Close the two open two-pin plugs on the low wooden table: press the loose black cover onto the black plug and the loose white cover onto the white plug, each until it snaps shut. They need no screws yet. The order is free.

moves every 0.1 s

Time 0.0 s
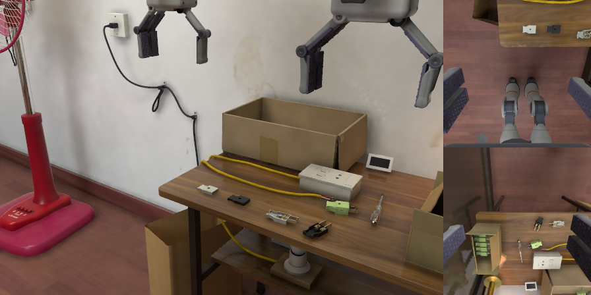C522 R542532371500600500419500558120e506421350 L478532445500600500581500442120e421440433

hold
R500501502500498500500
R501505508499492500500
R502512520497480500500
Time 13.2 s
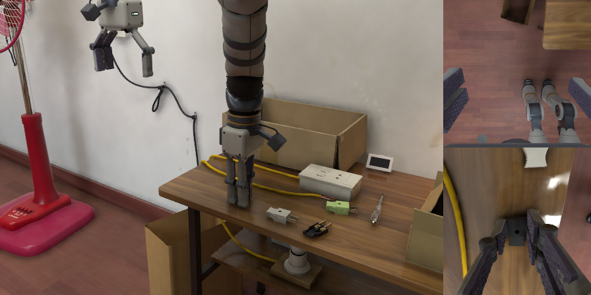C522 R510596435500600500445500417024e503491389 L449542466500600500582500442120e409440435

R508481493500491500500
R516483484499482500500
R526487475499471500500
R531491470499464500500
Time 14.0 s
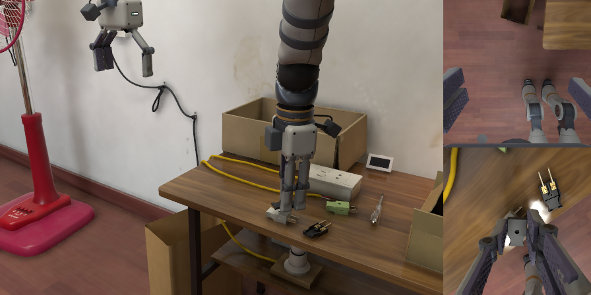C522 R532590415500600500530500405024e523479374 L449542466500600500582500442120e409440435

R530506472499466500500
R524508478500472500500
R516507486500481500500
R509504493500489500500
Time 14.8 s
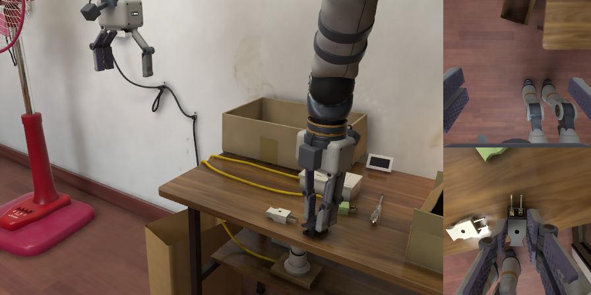C522 R542593406500600500563500422024e531483365 L449542466500600500582500442120e409440435

R502501503
R504503505500501500500
R503505505
R501505502
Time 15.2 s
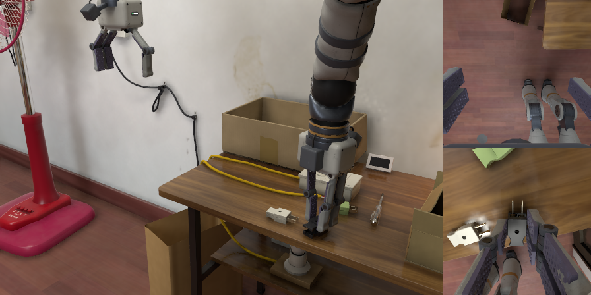C522 R543594408499600500562500422024e531485365 L449542466500600500582500442120e409440435

R500504501
R500504500
R500504500
R500504500
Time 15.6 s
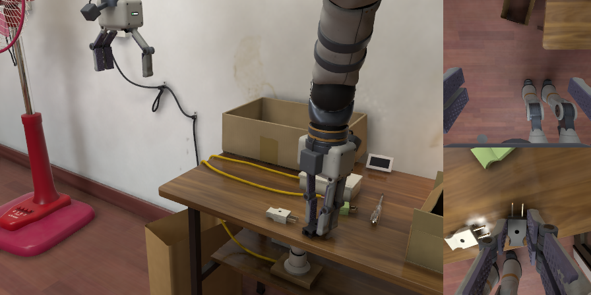C522 R543596408499600500562500422024e531487366 L449542466500600500582500442120e409440435

R500504501
R500504501
R500504500
R500504500
R500502500
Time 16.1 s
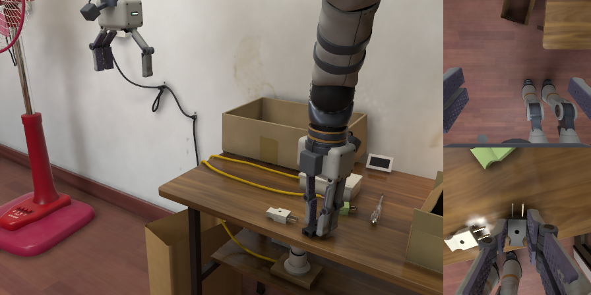C522 R543596408500600500562500422024e531487366 L449542466500600500582500442120e409440435

R500499500
R499497500
R499495500
R500496500
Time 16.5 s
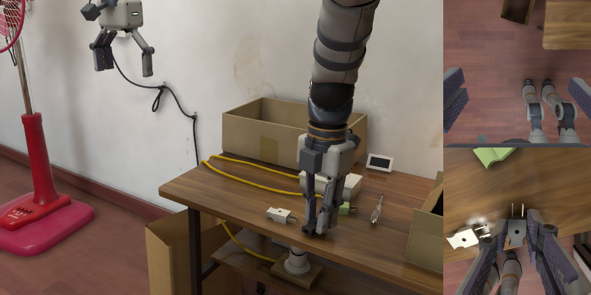C522 R542595408500600500562500422024e531486366 L449542466500600500582500442120e409440435

R500498500
hold
hold
R500502500
R500504500
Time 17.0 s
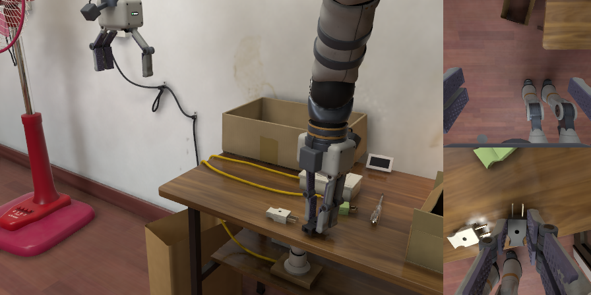C522 R542595408500600500562500422024e531486366 L449542466500600500582500442120e409440435

R500504499
R501503499500500499516
hold
hold
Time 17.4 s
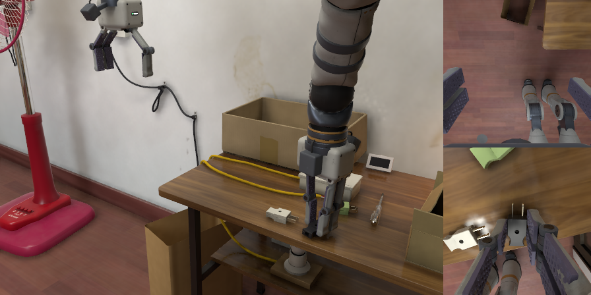C522 R543596408500600500562500422024e530487366 L449542466500600500582500442120e409440435

hold
hold
hold
R500499500
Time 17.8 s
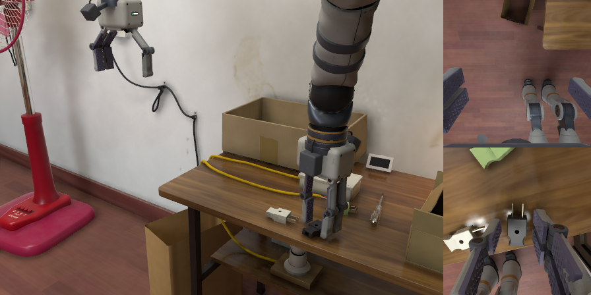C522 R543596408500600500562500422040e530487366 L449542466500600500582500442120e409440435

R500492500
R500484500
R500480500
R500479500500500501530
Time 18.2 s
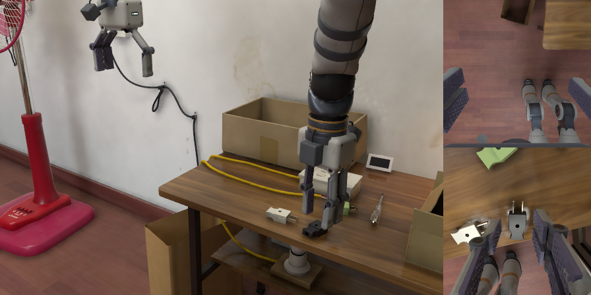C522 R543590408501600500562500422040e531482365 L449542466500600500582500442120e409440435

R500473500
R500467500
R500468500
R500475499
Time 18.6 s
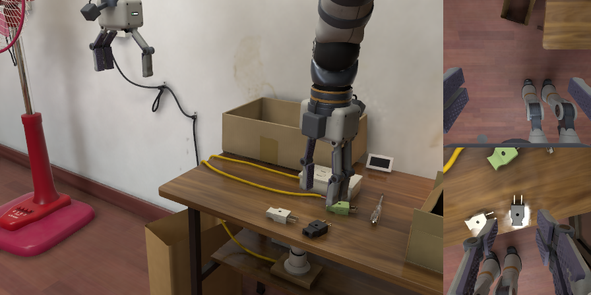C522 R543578408500600501562500422060e531472362 L449542466500600500582500442120e409440435

R500484500
R500490500
hold
hold
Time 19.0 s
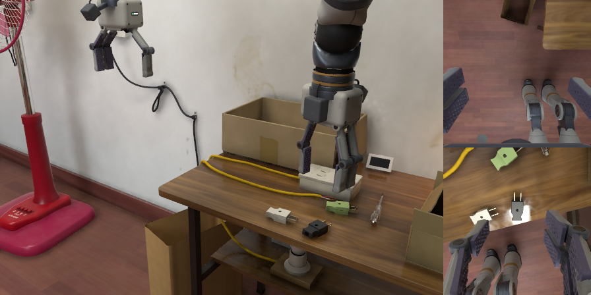C522 R543573408500600500562500422070e531469360 L449542466500600500582500442120e409440435

R500500500
hold
hold
hold
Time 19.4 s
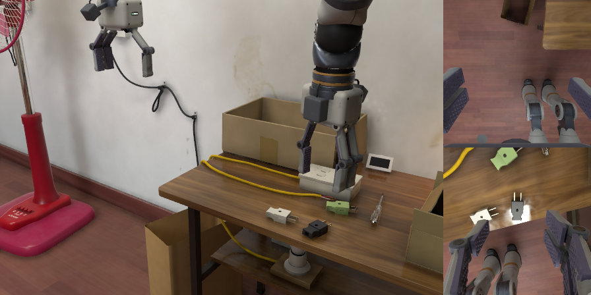C522 R543573408500600500562500422070e531469360 L449542466500600500582500442120e409440435

hold
hold
hold
hold
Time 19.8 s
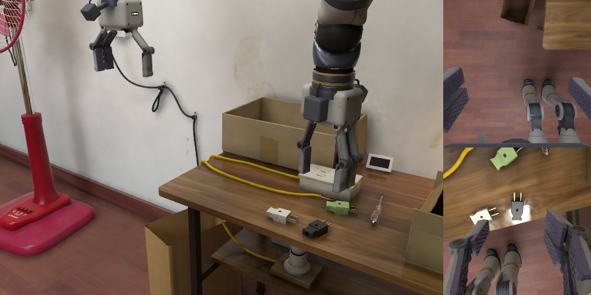C522 R543573408500600500562500422070e531469360 L449542466500600500582500442120e409440435

done
